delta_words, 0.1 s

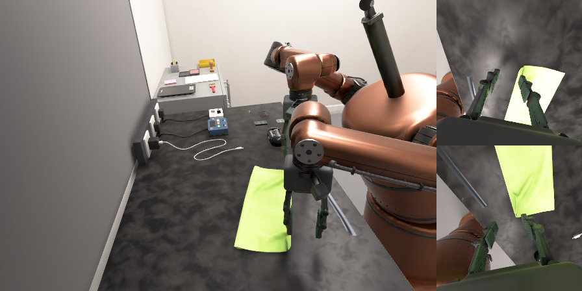R 209 489 815, 0 100 0, -97 0 25, 65. L 154 518 518, 0 100 1, -97 0 25, 53. Camera 580, -5 48 88, 100 10 0

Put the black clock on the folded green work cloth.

R right 0 tipaway 0 L left 13 up 26 away 3 tipaway 0 open 12
